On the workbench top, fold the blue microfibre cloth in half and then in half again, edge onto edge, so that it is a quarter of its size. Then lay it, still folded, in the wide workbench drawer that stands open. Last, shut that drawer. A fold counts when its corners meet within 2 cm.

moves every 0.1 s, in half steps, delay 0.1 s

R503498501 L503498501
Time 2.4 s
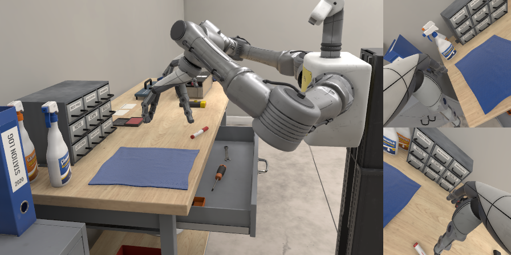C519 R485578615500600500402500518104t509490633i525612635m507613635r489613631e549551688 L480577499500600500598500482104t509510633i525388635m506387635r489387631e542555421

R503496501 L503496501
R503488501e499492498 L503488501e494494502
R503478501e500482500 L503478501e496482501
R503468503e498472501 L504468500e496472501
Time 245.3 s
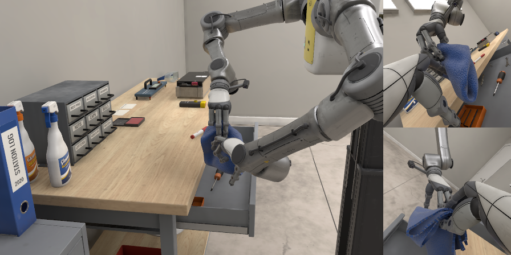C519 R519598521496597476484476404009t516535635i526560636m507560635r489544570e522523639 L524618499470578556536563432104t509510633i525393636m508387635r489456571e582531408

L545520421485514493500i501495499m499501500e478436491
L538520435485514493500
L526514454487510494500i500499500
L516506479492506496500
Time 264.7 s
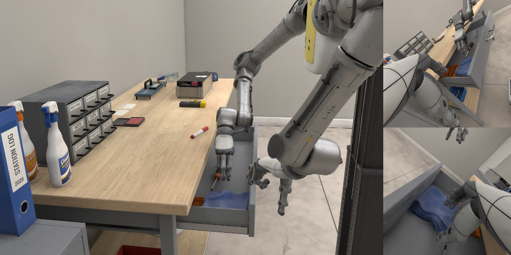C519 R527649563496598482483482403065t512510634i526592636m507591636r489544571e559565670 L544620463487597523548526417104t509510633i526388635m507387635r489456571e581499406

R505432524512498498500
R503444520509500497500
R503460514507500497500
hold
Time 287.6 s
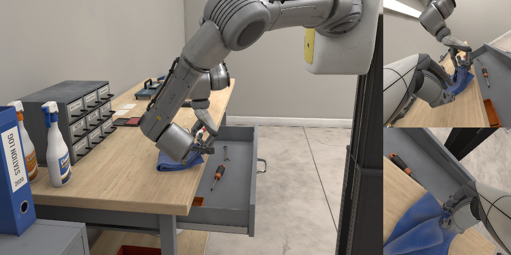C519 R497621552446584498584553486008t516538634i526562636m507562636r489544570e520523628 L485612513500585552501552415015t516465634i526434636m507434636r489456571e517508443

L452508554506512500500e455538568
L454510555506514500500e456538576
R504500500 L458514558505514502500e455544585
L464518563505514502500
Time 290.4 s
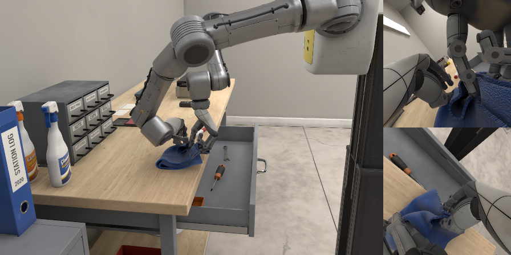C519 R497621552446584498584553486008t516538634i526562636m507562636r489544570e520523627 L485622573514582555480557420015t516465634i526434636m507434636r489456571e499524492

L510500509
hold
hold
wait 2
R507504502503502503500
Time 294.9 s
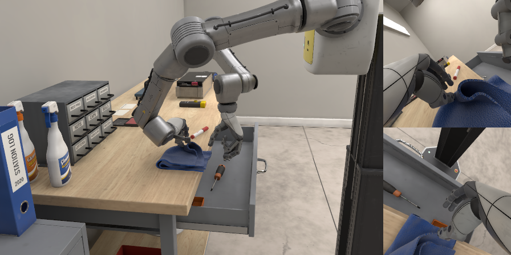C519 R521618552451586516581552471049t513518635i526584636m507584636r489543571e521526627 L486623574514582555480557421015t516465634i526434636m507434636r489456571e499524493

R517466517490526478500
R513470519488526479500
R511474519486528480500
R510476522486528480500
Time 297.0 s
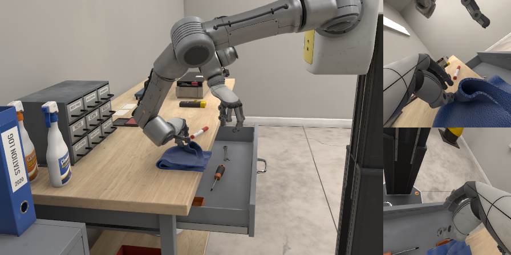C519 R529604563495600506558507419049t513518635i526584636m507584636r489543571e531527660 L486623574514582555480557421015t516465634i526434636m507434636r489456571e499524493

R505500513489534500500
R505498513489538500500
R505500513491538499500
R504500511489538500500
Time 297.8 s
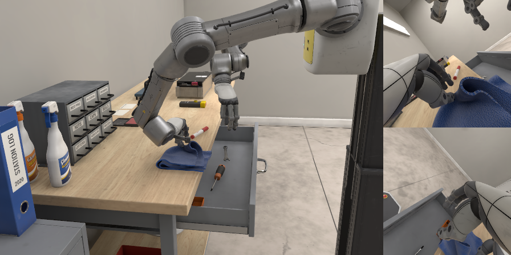C519 R530605567496600494508494401049t513518635i526584636m507584636r489543571e550542679 L486623574514582555480557421015t516465634i526434636m507434636r489456571e499524493

R504504511489536504500
R506504511489538504500
R503506509489538504500
R503506509489536506500
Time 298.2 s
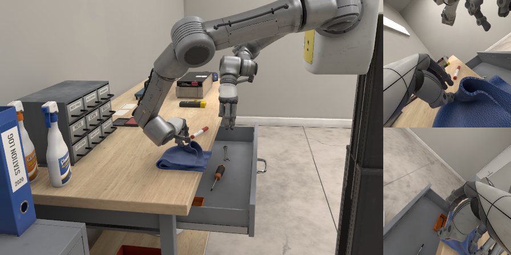C519 R530605569491599487481486403049t513518635i526584636m507584636r489543571e565557683 L486623574514582555480557420015t516465634i526434636m507434636r489456571e499524493

R503506509489536506500
R505506507488536507500
R505506507488536509500
R503508507488538509500
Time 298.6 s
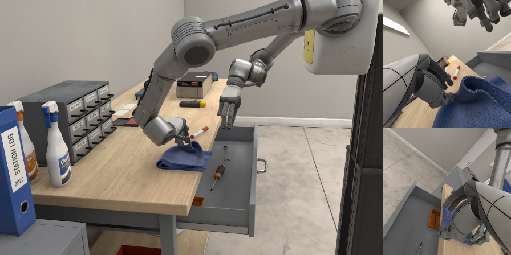C519 R530607571483597482457477413049t513518635i526584636m507584636r489543571e584571682 L486623574514582555480557420015t516465634i526434636m507434636r489456571e499524493

R503508507488538509500
R503510507491536510500
R505510507491536510500
R504512505489536511500
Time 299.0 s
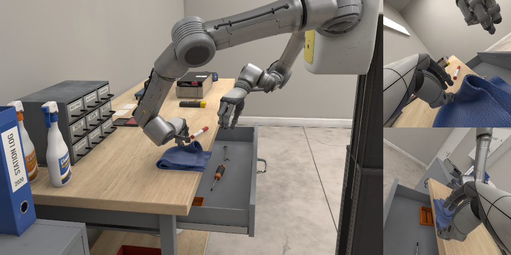C519 R529608573473594480437467429049t513518635i526584636m507584636r489543571e604585674 L486623574514582555480557420015t516465634i526434636m507434636r489456571e499524493

R502512506490536512500
R502512506492536512500
R501512504492536512500
R501512502490536514500
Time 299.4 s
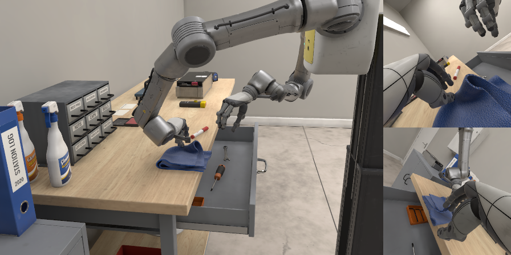C519 R529611575460590481423456454049t513518635i526584636m507584636r489543571e626595659 L486623574514582555480557420015t516465634i526434636m507434636r489456571e499524493

R501514504490536514500
R501516504490536514500
R501514502490536514500
R501512502492530514500
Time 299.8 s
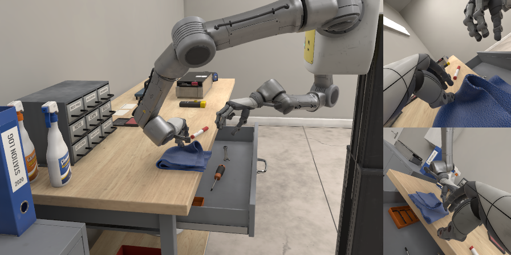C519 R528613576449585486419447475049t513518635i526584636m507584636r489543571e647599636 L486623574514582555480557420015t516465634i526434636m507434636r489456571e499524493

R501510502495522510500e550496415
R501508502498514507500e521498458
R500502500499506503500e504500483
hold
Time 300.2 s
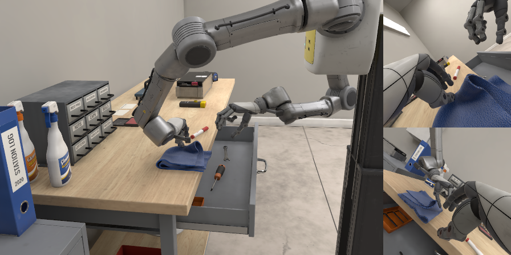C519 R528615577444582490419443485049t513518635i526584636m507584636r489543571e654598624 L486623574514582555480557421015t516465634i526434636m507434636r489456571e499524493

hold
hold
hold
R504500499
hold
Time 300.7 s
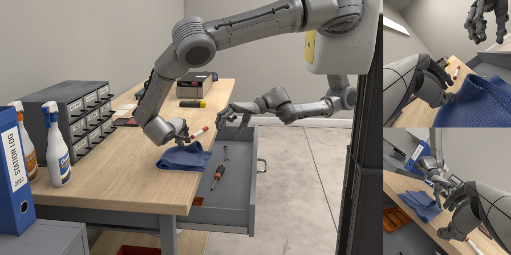C519 R528615576444582490419443485049t513518635i526584636m507584636r489543571e654598624 L486623574514582555480557421015t516465634i526434636m507434636r489456571e499524493

R502498499
R502498499
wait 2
L501492487
L498484473
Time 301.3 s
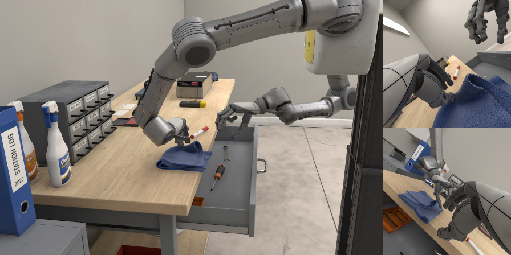C519 R528615576444582490419443485049t513518635i526584636m507584636r489543571e654598624 L486623574514582555480557421015t516465634i526434636m507434636r489456571e499524492

L495476459
L497472452e498474473
L501476446e500470472
L505484445498498501500e503476467
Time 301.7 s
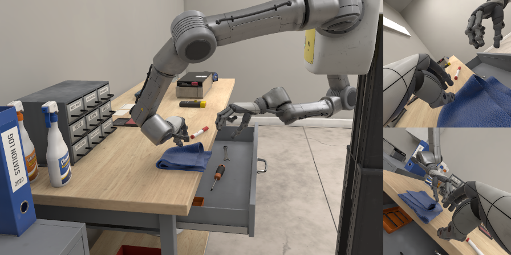C519 R528615576444582490419443485049t513518635i526584636m507584636r489543571e654598624 L485618565514582555479557421015t516465634i526434636m507434636r489456571e499518485

L513494444498496501500
L518500444496496500500
L527510452494494500500
L534516464492492501500
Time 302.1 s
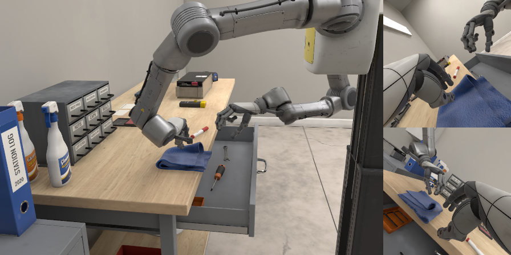C519 R528615576444582490419443485049t513518635i526584636m507584636r489543571e654598624 L487617553512583554482555419015t516465634i526434636m507434636r489456571e501515476

L539520483492492501500
L537520501492496501500
L527514522494498502500
L519506534496498501500
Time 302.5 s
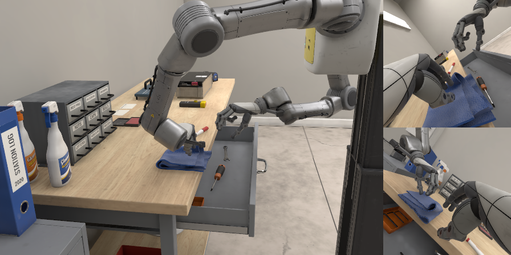C519 R528615576444582490419443485049t513518635i526584636m507584636r489543571e654598624 L495622550509586550485550415015t516465634i526434636m507434636r489456571e501515474

L517500539496500501500
L517498539496500500500
L515500539
L516502537496500501500
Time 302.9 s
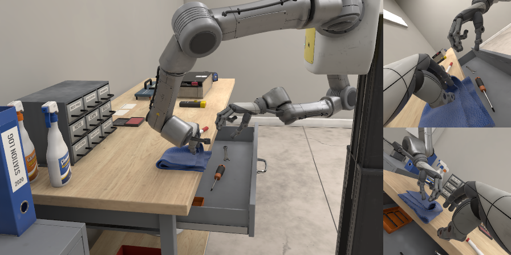C519 R528615576444582490419443485049t513518635i526584636m507584636r489543571e654598624 L498623559508588547486548413015t516465634i526434636m507434636r489456571e500516478

L518502538
L517502539496500501500
L516504537494500502500
L516504537494500502500
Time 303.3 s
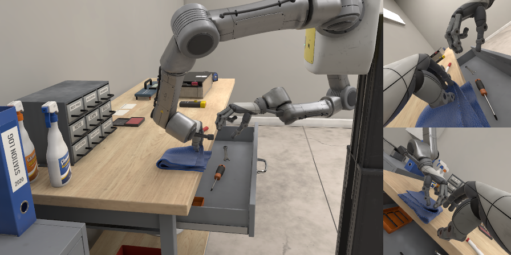C519 R528615576444582490419443485049t513518635i526584636m507584636r489543571e654598624 L501624566507589544485545412015t516465634i526434636m507434636r489456571e499517482

L514504531494500502500
L514500525
L511496519498500501500
L509492514
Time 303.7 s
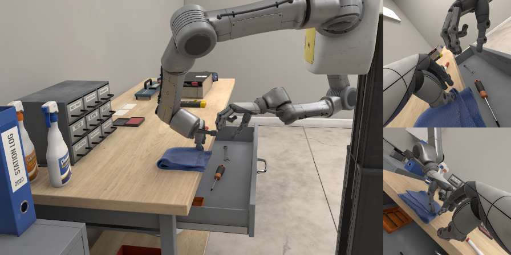C519 R528615576444582490419443485049t513518635i526584636m507584636r489543571e654598624 L503625571507591542485542411015t516465634i526434636m507434636r489456571e499517486

L505478496502494499500
L502464476504488499500e507482455
L498450456506482500500e515478426
L500444442508476499500e529482395
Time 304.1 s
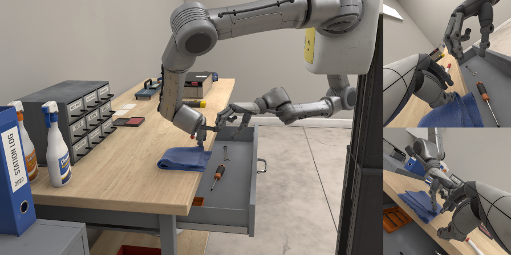C519 R528615576444582489419443486049t513518635i526584636m507584636r489543571e654598624 L503620569505590543490544411015t516465634i526434636m507434636r489456571e500514477

L501454429508474499500e548502371
L505470421509472501500e563522370
L507486416509472501500e576532371
L506496414509474501500e586538381
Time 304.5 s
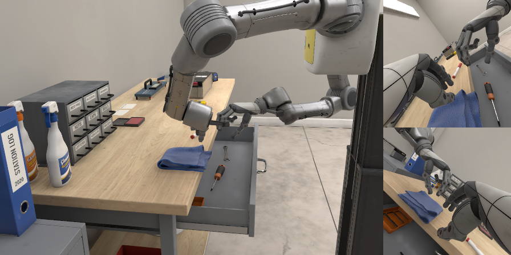C519 R528615576444582489419443485049t513518635i526584636m507584636r489543571e654598624 L503611554495587548507548413015t516465634i526434636m507434636r489456571e513516450

L508504414509474501500
L509504416510472503500e593534406
L509504416508472504500e600534414
L510504417507474502500e600530424
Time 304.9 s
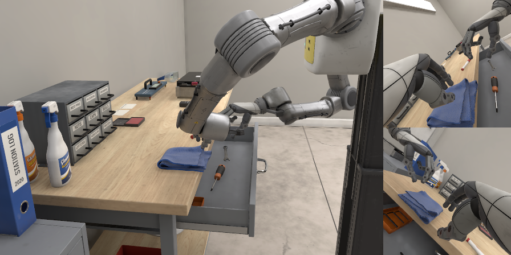C519 R528615576444582489419443485049t513518635i526584636m507584636r489543571e654598624 L504612534483584551525554420015t516465634i526434636m507434636r489456571e533523429

L509502428507478502500e585522443
L506502447507482502500e566518460
L503500473
L502500493501496502500
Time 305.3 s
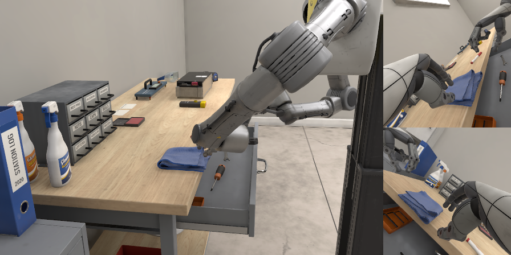C519 R528614576444582490419443485049t513518635i526584636m507584636r489543571e654598624 L505612522476582552534557426015t516465634i526434636m507434636r489456571e547526420

L501498502
hold
Rt501504500i500498500m500498500 L502498506499500498500t500501500i500498500m500499500
R502506495500504500500t501507500i500494500m500494500e498502488 L496498525495508498500t499505500i500495500m500495500
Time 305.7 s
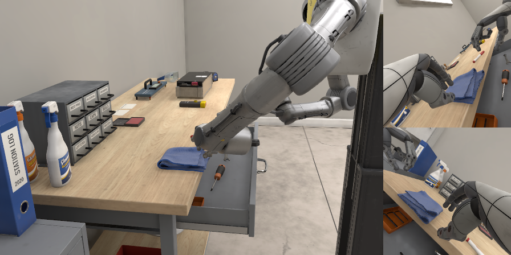C519 R528615576444582490419443485049t513518635i526584636m507584636r489543571e654598624 L504612522475582552535557426015t516465634i526434636m507434636r489456571e547526420

R500516487501508497500t502510500i500491500m500491500e497502474 L488498547488518496500t499508500i500492500m500492500
R496524484500510496500t502511500i500489500m500489500e493504469 L478496566482524496500t498510500i500490500m500489500
R494528483499512496500t502511500i500489500m500489500e488504473 L474496578479528495500t498511500i500489500m500489500
R493530481499514496500t501504500i500494500m500494500e483506478 L475496582476530494500t498510500i500490500m500490500
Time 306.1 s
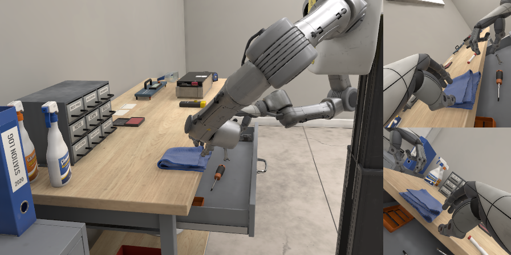C519 R527619573445583493417444490027t515530635i526573636m507574636r489543571e653599618 L501612532484587547526550417033t515474634i526425636m507424636r489456571e530521431

R495530481500514496500t501504500i500494500m500494500e477506483 L475494582474530495500
R497530482500514496500t500503499i499497499m500497499e473508491 L481498580473528495500
R497530482500512496500t501510497i499494498m499495498r500501498e470510499 L486504578471526496500e401420659
R494532485500510496500t500501500i500498500m500499500r500501500e464512507 L493508577468522499500e419424671
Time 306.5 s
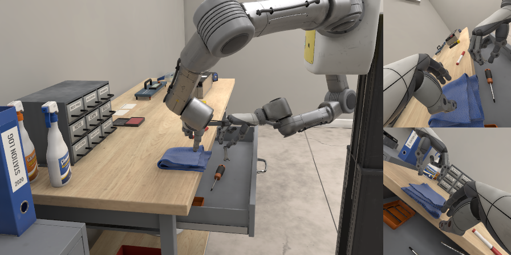C519 R526625569447585499415447499014t516535634i526566635m507567635r489543571e648600616 L497613548496594533509533406049t513482634i526417636m507416636r489456571e507506459

R494532489500508496500i500500501e462510512 L494510577467522502500e437430679
R491530493499508496500m500501501r500500501e460510513 L496514576467522502500
R487528494499508496500i500501500e464508501 L496516574467520502500
R484518497499506498500 L498526569469518503500
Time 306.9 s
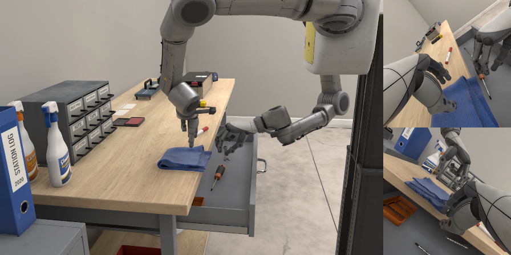C519 R524632567449586502414449505013t516536634i525565636m507566636r489544571e640602618 L495617563500599511493511401049t513482634i526417636m507416636r489456571e497493497

R485508499 L500538562471516502500
R487502500500502500500 L502542540479510501500
R492500501 L503538518490504502500
R495498498 L503530503
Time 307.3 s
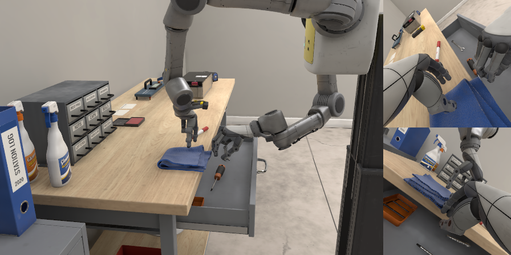C519 R520634567450586503414450507014t516536634i526566635m507566636r489544571e637603616 L494624573499600494484494402049t513482634i526417636m507416636r489456571e499494523

R499498496 L503522497
L503512497
hold
hold
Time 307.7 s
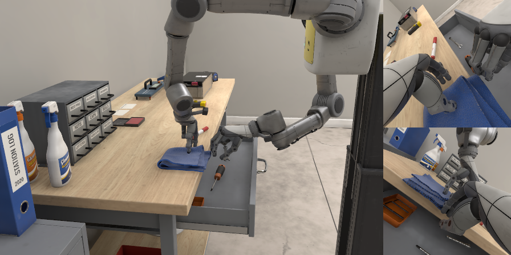C519 R520634567450586504414450507014t516536634i526566635m507566636r489544571e637603616 L494629573499600493483493402049t513482634i526417636m507416636r489456571e499497523

hold
hold
hold
L501498497
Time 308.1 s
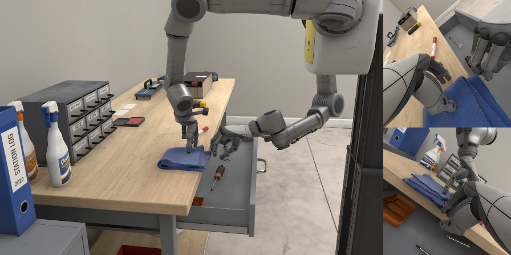C519 R520634567450586504414450507014t516536634i526566635m507566636r489544571e637603616 L494629573499600493483493402049t513482634i526417636m507416636r489456571e499497523

L503498497
L503498497
hold
hold
L502500499t501497500i500502500m500502500
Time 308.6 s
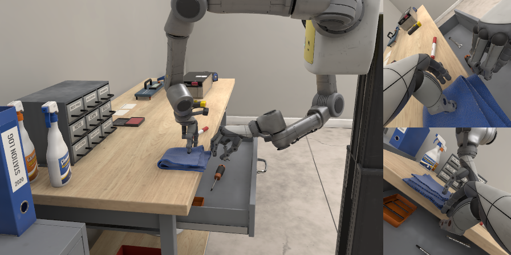C519 R520634567450586504414450507014t516536634i526566635m507566636r489544571e637603616 L494629572499600493484493402049t513482634i526417636m507416636r489456571e498497523

L501502497t501494500i500506500m500505500
L500502496t501494500m500505500
L500500496t501495500i500506500m500505500
L502498495t501495500i500506500m500505500
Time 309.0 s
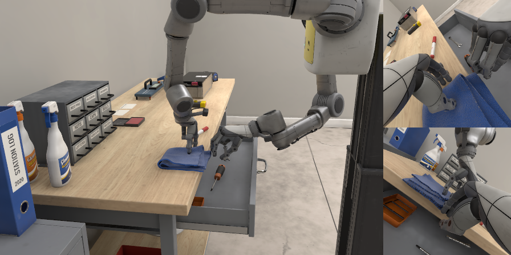C519 R520634567450586504414450507014t516536634i526566635m507566636r489544571e637603616 L494629572499600493484493402039t514477634i526423636m507421636r489456571e498498522

L502498495t501495500i500506500m500505500
Lt501495500i500506500m500506500
L500498496t501495500i500506500m500506500
L500498496t501495500i500506500m500506500
